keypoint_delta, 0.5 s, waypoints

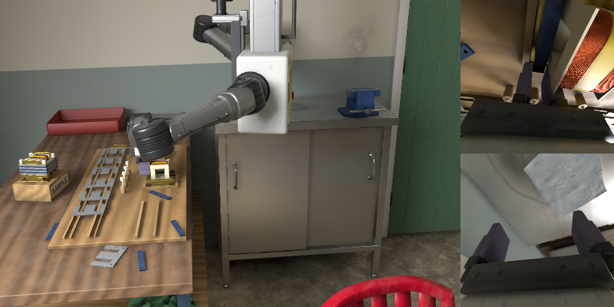R 176 421 2413, 0 100 0, -16 0 -99, 94. L -318 654 1625, 0 100 0, 8 0 -100, 17. Base. Camera 703, -1 35 94, 100 2 0

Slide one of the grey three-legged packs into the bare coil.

R500500500 L480466485506499440496499562 B500500500
